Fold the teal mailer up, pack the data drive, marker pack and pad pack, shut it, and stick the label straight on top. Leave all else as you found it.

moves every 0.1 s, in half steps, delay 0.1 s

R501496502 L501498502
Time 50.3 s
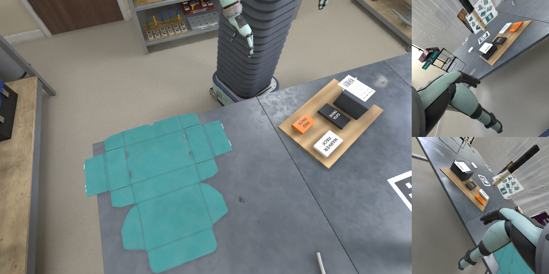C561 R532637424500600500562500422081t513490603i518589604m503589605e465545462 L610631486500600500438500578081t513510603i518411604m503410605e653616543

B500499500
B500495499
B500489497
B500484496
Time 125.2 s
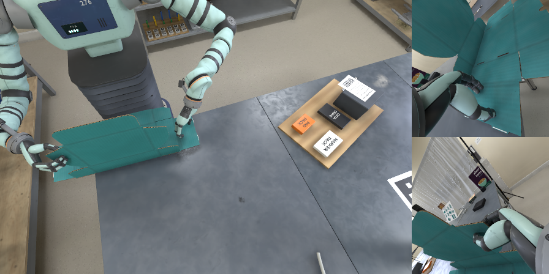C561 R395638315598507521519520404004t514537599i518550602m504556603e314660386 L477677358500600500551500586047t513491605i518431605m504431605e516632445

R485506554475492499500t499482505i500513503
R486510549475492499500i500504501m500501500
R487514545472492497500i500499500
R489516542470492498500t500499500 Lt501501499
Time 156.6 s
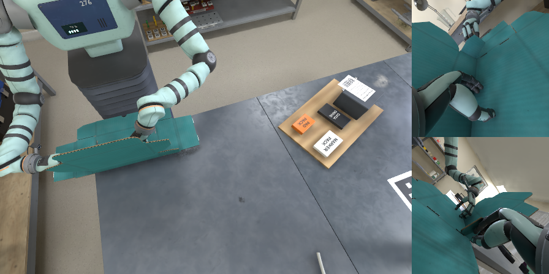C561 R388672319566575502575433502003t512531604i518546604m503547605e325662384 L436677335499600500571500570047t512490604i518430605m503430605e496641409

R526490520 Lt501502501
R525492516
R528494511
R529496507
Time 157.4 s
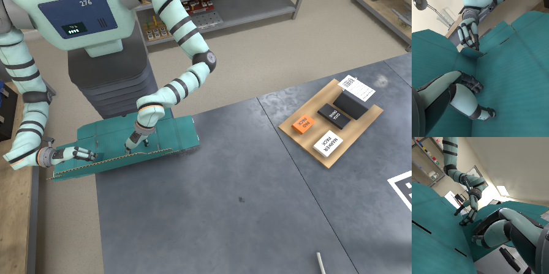C561 R400670323567575502574433502003t512531604i518547605m503546605e330664386 L436677335500600501571500570047t513490605i518430605m504430605e496641408

R522502498 Lt501503499
R514500498m500502501 L501510502
hold
Lt499500500
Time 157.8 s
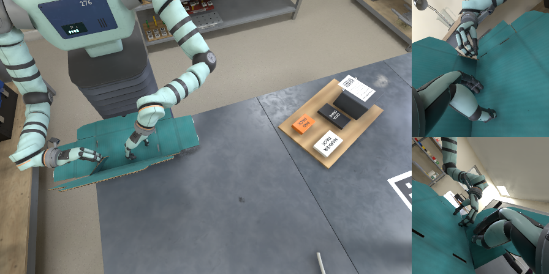C561 R404670323567575502574433502003t512531604i518547605m503546605e332664385 L436677335500600500571500570049t513492604i518431605m504430605e496641408

Lt499499500
hold
L501512504t500499500
Lt500499500
hold
Rm500501500
hold
R499500498 Lt500499501
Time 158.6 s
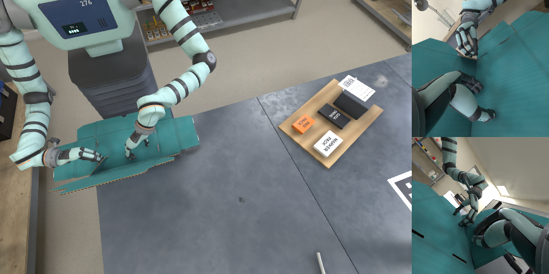C561 R404670323567575502575433502003t512531604i518547605m503547605e332664385 L436677335499600500571501570049t513492604i518430605m504430605e496641409

hold
L501512502t500498501i499501500
Lt500498500
hold
hold
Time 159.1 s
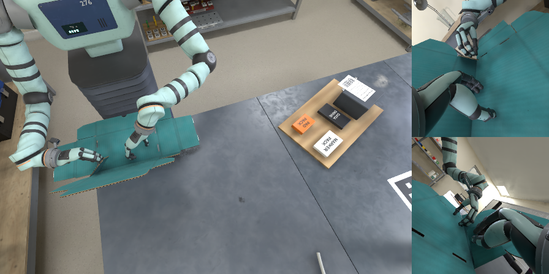C561 R404670323567575502575433502004t512531604i518547605m503548605e332664385 L436677335500600500571500570048t513492605i517431605m503430605e496641408

Li501500500
L501516502
L501518502t500498499
Rm500499500
Li500499500
L501520502t500497500
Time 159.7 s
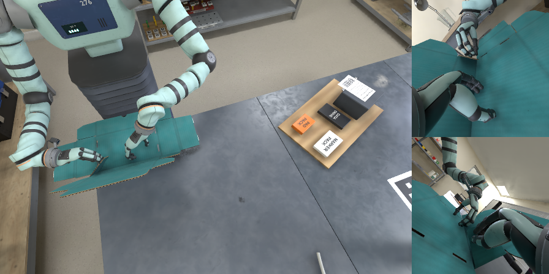C561 R404670323567575502575433502003t512531604i518547605m503547605e332664385 L436677335499600500571501570048t513491604i518431605m504430605e496641409

hold
hold
R480496503t500499500i500502500m500502500
R461494508t500493500i500508500m500509500
R456492514t500488500i500513500m501512499
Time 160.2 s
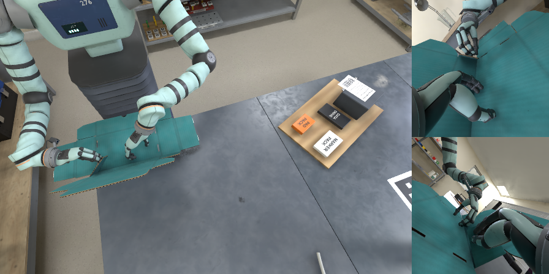C561 R402670323567575502575433502003t512531604i518547605m503547605e330664385 L436677335499600500571501570048t513491604i518431605m504430605e496641409

R460492519500502500500t500483500i500517500m501519499
R467492530499506498500t500485500i500514500m500516500 Lm499494502
R471492539500512494500m499510501 Li500498500
R473492547500516494500m499503501 Lt500497501
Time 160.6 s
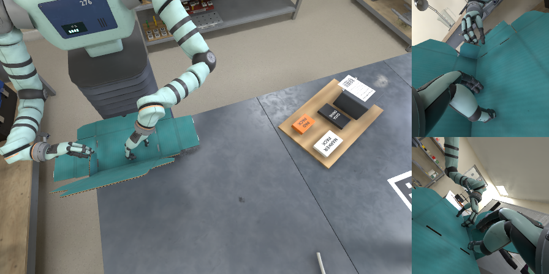C561 R393669328567574500574433500036t512516605i518564605m504565604e323664392 L436677335499600500571501570048t513492604i518431605m504431605e496641409

R475494552498518494500
R476494558498518492500e482500594 Lt500497501i500498501
R479496562500520492500e470490595
R484498562500520492500e468482596 Lt500497500
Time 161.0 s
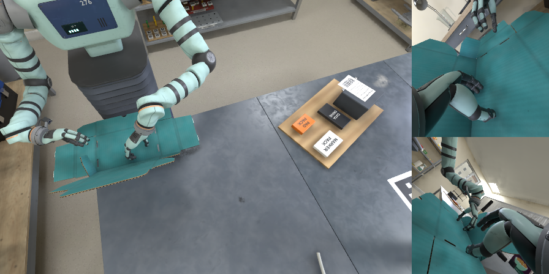C561 R387667340570571489570429491044t512511605i518567605m503568605e320666411 L436677335500600500571500570048t512491605i518430605m503431605e496641408

R486500564497520490500e472476597 Lm500494502
R493504566497518490500e479472597
R498508569500516492500e486466595 Li501499500m500494502
R504510567500516494500e493460591 L502520501
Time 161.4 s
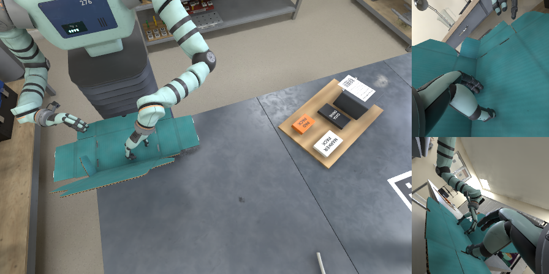C561 R384667354571566477564425482044t512511605i518567605m503568605e314661433 L436677335499600500571500570048t512491605i517430606m503430605e496641408

R511514563498516494500e499460581 Lt501497500
R519520549498514494500e505470559
R523526531501510496500e509484533
R526538518501504498500e502496508
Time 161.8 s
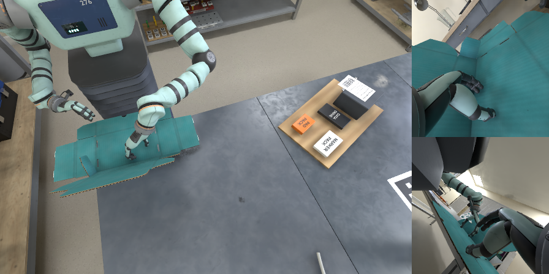C561 R386670367571563467557422475044t512511605i518567605m503568605e314653451 L436677335500600500571500570048t513490605i518430606m503430605e496641408

R528548511e494506487 Lt500498500
R525538501e489510476
R525522491e487514468 Li500500499
R529512478e489520458 Lt500499499m500495502
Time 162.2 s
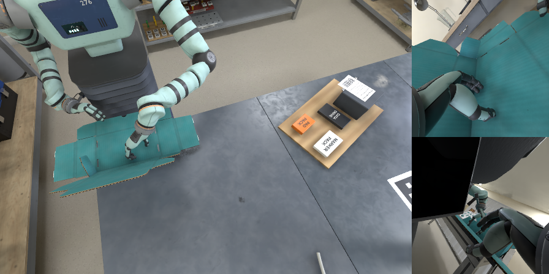C561 R392679370571562466555421473044t512511605i518567605m503568605e314653450 L436677335500600500571500570048t513490605i518430606m504430605e496641408

R531504469 Li500501499
R521500478 Li500501500
R508498492 Lt500498500m500495502
hold
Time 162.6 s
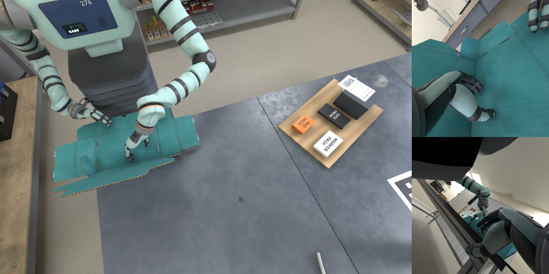C561 R398681366571562466556421473044t512511605i518567605m503568605e313657442 L436677335499600500571501570048t513491604i518430605m504430605e496642409

Lt500498501m499495503
R499496498 L501520502i500500501
R501488498
R503478497
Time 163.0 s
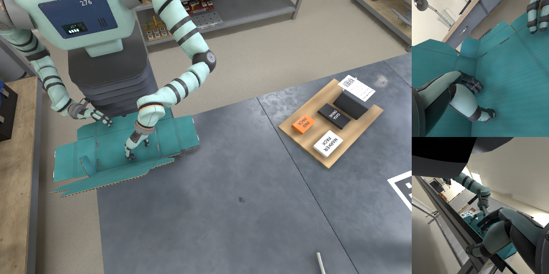C561 R398681365571562466556421473044t512511605i518567605m503568605e313657442 L436677335500600500571501570048t513491604i518430605m503430605e496642408

R501472498
R501470498t501501500
R501466496
R500462494 Lm500495502
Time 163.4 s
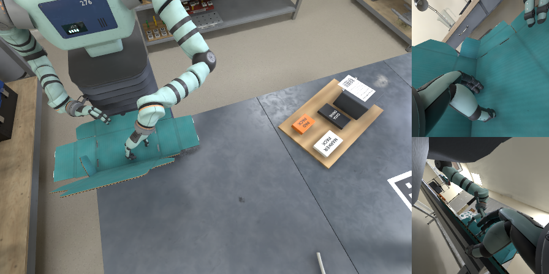C561 R399676365571562466556421473046t513509605i518567605m503568605e311657441 L436677335499600500571501570048t512491605i518431606m503430605e496642408

R503460489t499503500 Li500500499
R504460482t499504500
R504464478t498505500
R506470478
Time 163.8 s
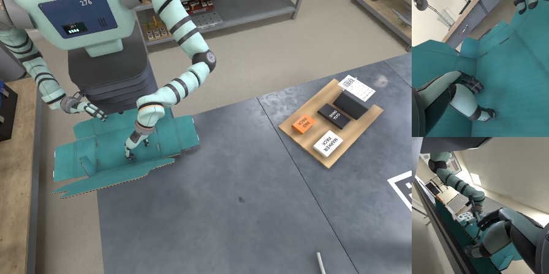C561 R399668363571562466556421473047t514508604i518567605m503568605e307657436 L436677335500600500571500570048t512491605i518431605m503430605e496641408

R508474475t498506500 L502520501t501499500
R509478473t498508500
R511482470t497510499
R512486468498500501500t497512499 L501520504
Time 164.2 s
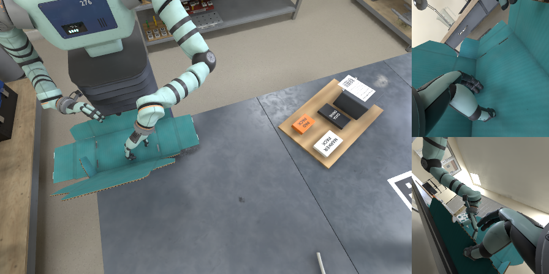C561 R400662358571562466556422473050t514505605i518567605m503568605e309659431 L436677335500600500571500570048t513490604i518431605m503430605e496641408

R511490466t497513499
R511494464t497512499 L501520504i500500501
R511500464t497511499 Lm501497502
R511504466t496510499 Lt500501500
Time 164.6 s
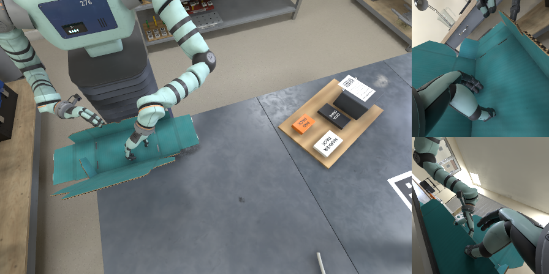C561 R403660351571562466556422473045t514510604i518567605m503568605e311662424 L436677335500600500571501570047t513490604i518430605m503429605e496641408

R510510466 Lm502497502
R510514466 L501520504m502498502
R509516471t496503500e510504477 Lt500502501
R506518478t496500500
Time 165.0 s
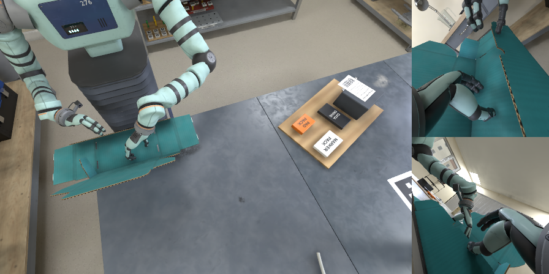C561 R404662345571562466556421473038t514517604i518567605m503568605e313664417 L436677335499600500571501570047t513490604i518430606m503429605e496642408

R505516482t496497500 Li499500499
R504516484t496496500 Lt499503500m502498501
R505512488t495493500 Lm502499501
Rt493491501
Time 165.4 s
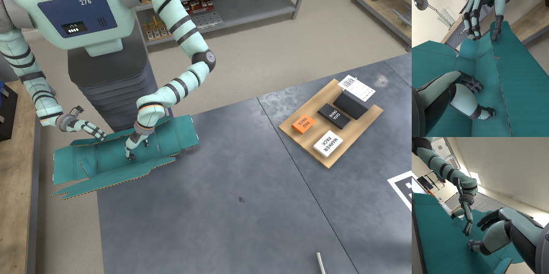C561 R405665341571562466556421473034t515520603i518567605m503568605e314664414 L436677335500600500571500571047t513489605i517431605m503429605e496641408

Rt492488501 L501522504t500504500i500500501
Rt491486501 Lm502500502
Rt491485501 Lt500504500
R506508492t490483501 Lt500505500
Rt490481501 Li501500500m502501501
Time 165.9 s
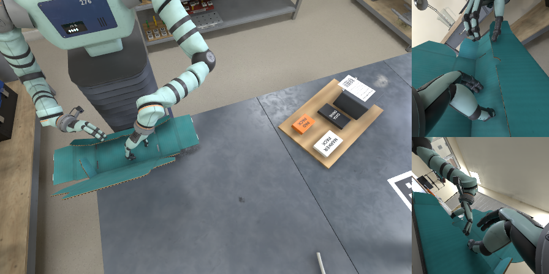C561 R405665341571562466556421473035t515520603i518567605m503568605e314664414 L436677335500600500571500571047t512490605i517431605m503429605e496641408

Rt489480500
Rt489479500 Lt500506500
Rt489478499
R505508495t488477499 Lm502502501
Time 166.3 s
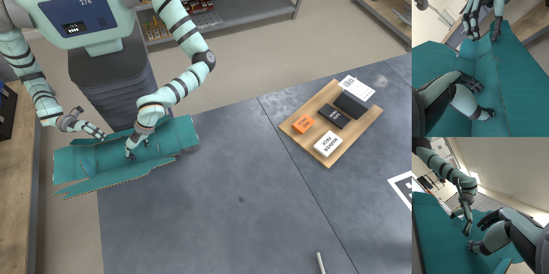C561 R405664341571562466556421473037t515518604i518567605m503568605e314664414 L436677335500600500571500571047t512490605i518431605m504429605e496641408

R502502501t488475499
R498494509t489475498 Lt500506500
R494490516t490474497 Lt500507500
R492488523 Li500499500m501502501
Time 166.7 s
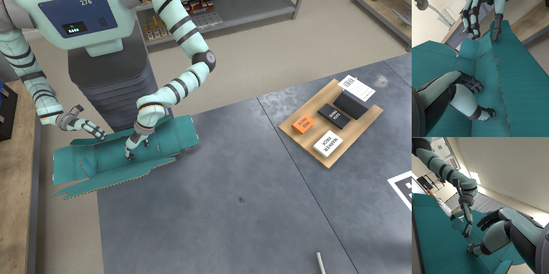C561 R405663342571562466556421473045t510510605i518567605m503568605e314664415 L436677335500600500571500571047t513490605i518431605m504429605e496641408

R492486531t496490497 Lm501502501
R493488535t499498499
R491494538t502502500e491492538 Li500498500
R492498539t503506501
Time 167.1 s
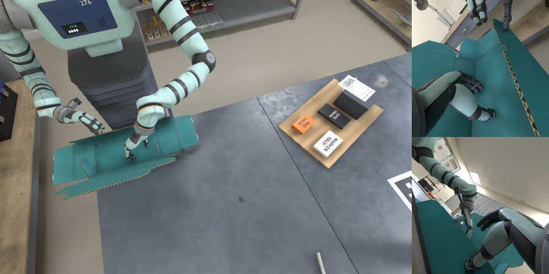C561 R403661348570562465556422473062t504493602i518567605m503568605e312662422 L436677334500600500571500571047t513491604i518432605m504430605e496641408

R491504538t505510501 Li500497500
R492508533t505513502
R493510529t505512501
R494512522 Lm500501502
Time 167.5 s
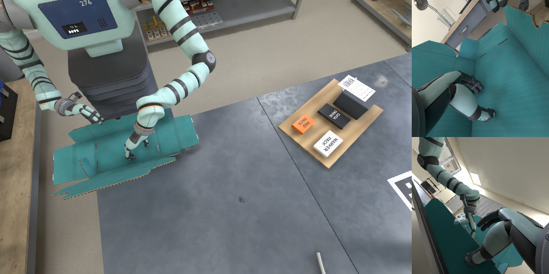C561 R401662357571562465556421473053t509502604i518567605m503568605e309660430 L436677334500600500571500570048t513491604i518432605m504430605e496641408

R496512518 Lt499506500i500496500
R497510513t501502500
R499508511
R500506506 Li499500500
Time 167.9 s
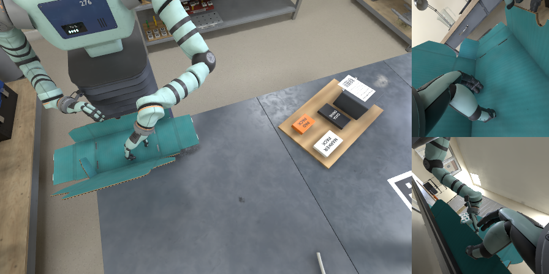C561 R400664361571562466556421474045t512510604i518567605m503568605e305657432 L436677335500600500571500570049t513491604i518429605m504431605e496641408

Li500502500
Lt499505499
hold
Lt499505500
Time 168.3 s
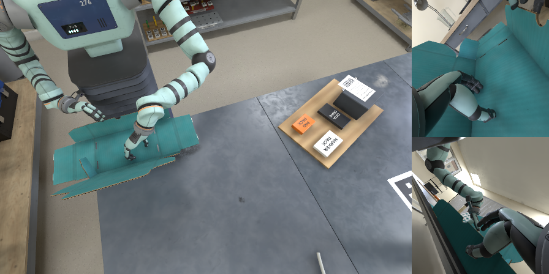C561 R399665361571562466556421474044t512511604i518567605m503568605e305657433 L436677334500600500571500570049t513492604i518429605m503431605e496641408

Lt500503500i500502500
Lt500501501
R502498501
Lt500500501
Li500502500
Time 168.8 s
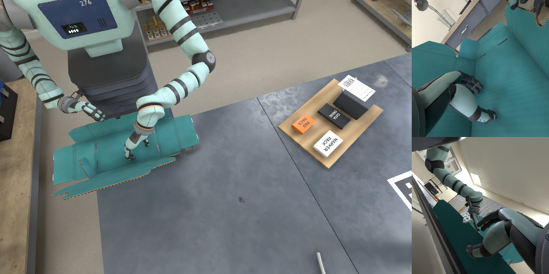C561 R399665362571562466556421474044t512511604i518567605m503568605e305657433 L436677335500600500571501570050t512493604i518430605m503430605e496642408

R502498499 Li500501500
Lt500499500
Ri500501500m500501500 Li500499500
R486500495t500494500i500506500m500506500e489494499
R462502490500498500500t500492500i500508500m500508500
R448502483 Lt501498499
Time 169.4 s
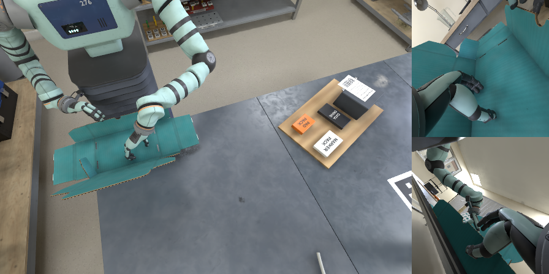C561 R398665361571562466556421474047t512510604i518569605m503569605e304657433 L436677335500600500571500570050t512493605i518431605m503430605e496641408

R447504479500498500500
R451506474
R454506469502500501500 Lt501497500
R458506466503500503500
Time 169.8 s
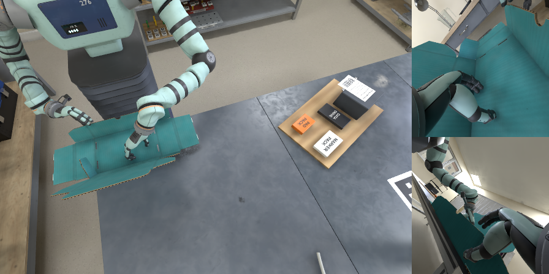C561 R387666357571562467556421475060t512503604i518575605m503575605e297653431 L436677335499600499571501570050t512493604i518431605m503430605e496642409

R461504463502500506500 Lt501497501
R474504464 Lt501496501
R494502471501500502500
R506498476
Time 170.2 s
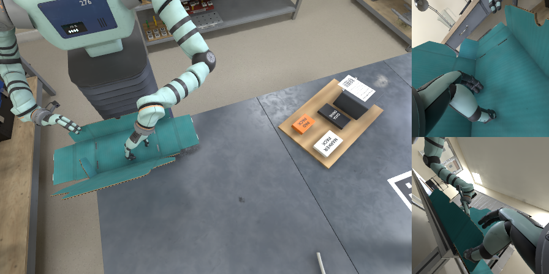C561 R378668349570564468558423474060t512503604i518575605m503576605e293651426 L436677335500600499571501570050t512492604i518431605m503430605e496641409

R508496475500498500500 Li500500501
R510494475500494500500 Lt501495501
R512492476500492500500 Lt501495500
R516492475500486500500
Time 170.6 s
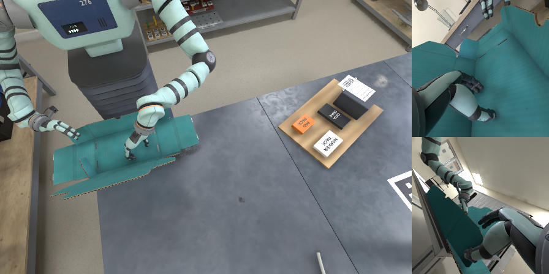C561 R380667343571564470559423475060t513502604i518575605m503576605e293653419 L436677335500600500571501570049t512492605i518431606m503430605e496641408

R520492474501482502500t500501501
R522494475501478502500
R523494477500476500500 Lm500502501
R528492482500476500500t499502500
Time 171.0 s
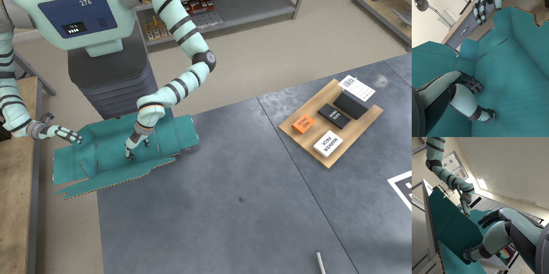C561 R384666338574565480562424483061t513502605i518575605m503576605e293653406 L436677335499600500571501570049t512492605i518430606m503430606e496641409

R532492487500474500500 L503520503i500500499m500503501
R533492493500474500500 Lt502495500
R534492497500474500500t498502500
R534494503500476500500 Lt502494500
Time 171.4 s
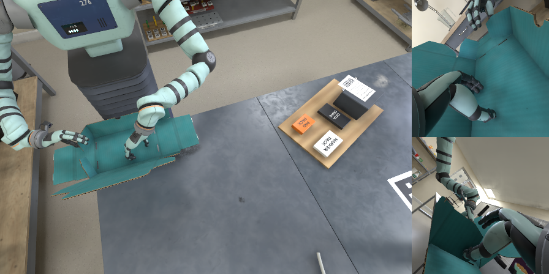C561 R390665336576564495564423496060t513503605i518575605m503576605e297653393 L436677335499600500571501570049t513492605i518431605m503430605e496641408

R533494508500478500500
R530494511500480500500 Lt501493500
R526494514501484502500
R525496514501488502500
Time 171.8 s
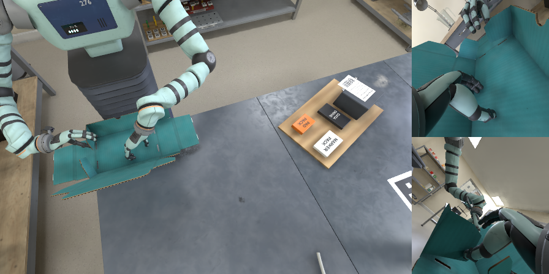C561 R397664338576564508564423507060t512503605i518575605m503576605e301653383 L436677335500600500571500570049t513492605i518431605m504430605e496641408

R523498515500488500500t501501500 Lm500503501
R521498515500490500500
R517498518500492500500 Lt501493499
R512496513 Lt501492499
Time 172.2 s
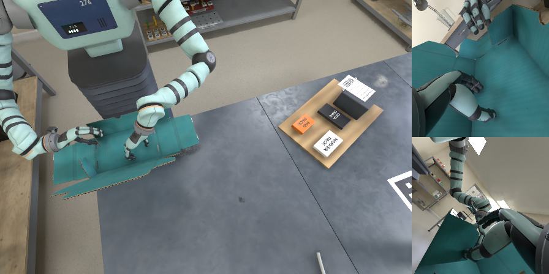C561 R402664341575565515563424513060t512503605i518575605m503576605e304653380 L436677335500600500571500570049t513492605i518431605m504430605e496641408

R506498507500498500500
Li500500501
Rt501501500 Lt501495500
hold
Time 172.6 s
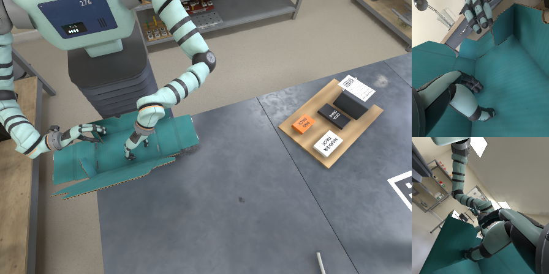C561 R403664343575565517563424514060t512503605i518575605m503576605e305653380 L436677335500600500571500570046t513489604i518431605m504430605e496641408

R492498494t502501500 L503520505t500498500
R479496485 Lt500499501
R470496479499500498500 Lt500500501m500504501
R464494474500502494500t501500500 Li500499500
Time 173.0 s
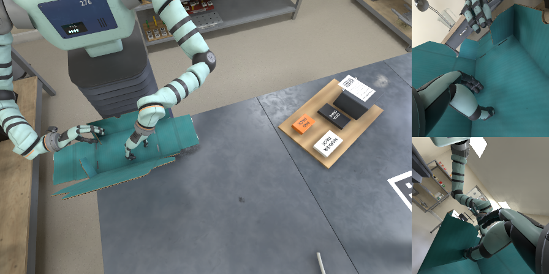C561 R401664341575565517563424514059t513504605i518575605m503576605e304653379 L436677335499600500571501570044t513487604i518431606m503430605e496641409

R462488475503502489500 Lt500501501
R462484475503502487500t500499500 Lt500502500
R468476475503502487500t499499500 Lt500503500
R477464475504502484500e512510505 Lt500504500
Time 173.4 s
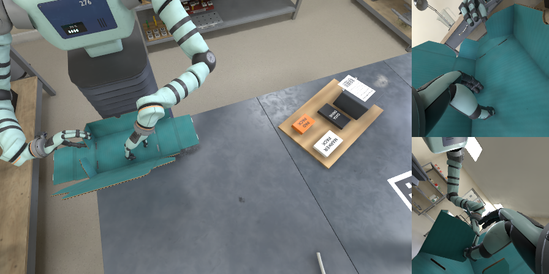C561 R392661336579558516557419512059t514504605i518575605m503576605e302652380 L436677335500600500571500570044t513487605i518431606m503430605e496641408

R484456473504502484500e529520507
R495454472504502484500 Lt500504500
R509460473503502487500e537514492 Lt500505500i500498500
R518474474501504489500 Lt500506500
